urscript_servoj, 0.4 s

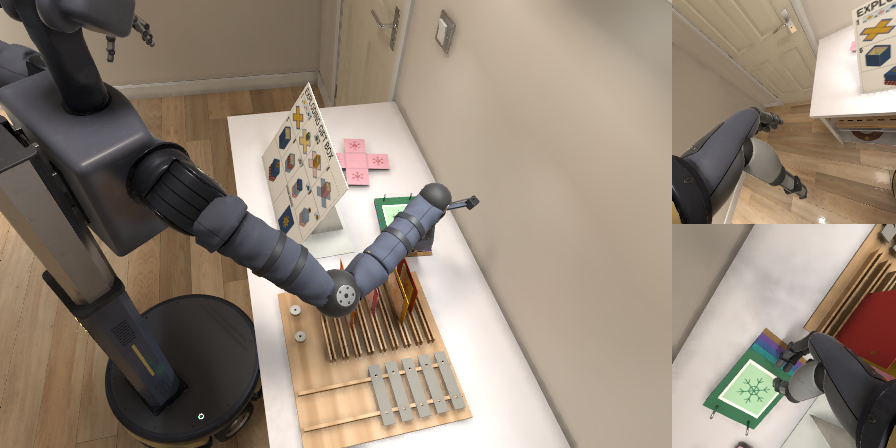R joints 29 49 -14 78 58 -95 130, 558 -439 74, 46 57 -68, -42 -53 -73, 15, tips 15 32 124, 23 62 125, 6 62 125, -10 40 66, -21 39 59. L joints 61 124 -41 142 101 -58 30, 317 374 342, 0 0 -100, -100 0 0, 96, tips 15 12 123, 21 -106 124, 4 -106 125, -13 -107 122, -28 -104 102. Torso joints 720. Base. Camera -168 -729 1002, 50 38 -78, 66 -75 6
servoj([0.5093, 0.8503, -0.2402, 1.3628, 1.0143, -1.6496, 2.2632]) # right
rq_move(216) # right
set_thumb([0.015, 0.032, 0.124]) # right
set_index([0.023, 0.062, 0.125]) # right
set_middle([0.006, 0.062, 0.125]) # right
set_ring([-0.010, 0.040, 0.066]) # right
set_little([-0.021, 0.039, 0.059]) # right
servoj([1.0581, 2.1692, -0.7085, 2.4787, 1.7701, -1.0209, 0.5228]) # left
rq_move(0) # left
set_thumb([0.015, 0.012, 0.123]) # left
set_index([0.021, -0.106, 0.124]) # left
set_middle([0.004, -0.106, 0.125]) # left
set_ring([-0.013, -0.107, 0.122]) # left
set_little([-0.028, -0.104, 0.102]) # left
set_torso([0.720])
set_base([0.000, 0.000, 0.0000])

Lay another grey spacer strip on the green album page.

servoj([0.5638, 0.8608, -0.2658, 1.3835, 0.9949, -1.7299, 2.2938]) # right
set_thumb([0.015, 0.033, 0.124]) # right
set_ring([-0.010, 0.040, 0.065]) # right
set_base([0.000, 0.000, 0.0005])
